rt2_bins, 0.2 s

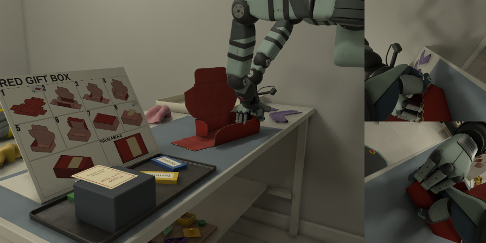R 456 -117 799, -1 -18 -98, 5 98 -18, 7, tips 14 33 102, 17 53 104, 4 52 104, -10 51 102. L 406 -101 825, 10 -30 -95, 2 95 -30, 0, tips 28 -54 86, 17 -35 53, 5 -34 51, -9 -32 49. Base. Camera -48 1101 1123, 54 -81 -23, -83 -56 1

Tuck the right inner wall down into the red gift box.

0 128 128 128 128 128 128 193 127 120 130 128 131 129 128 129 129 128 130 128 128 128 125 128 128 128 255 129 127 128 128 128 128 128 128 128 128 128 128 128 128 128
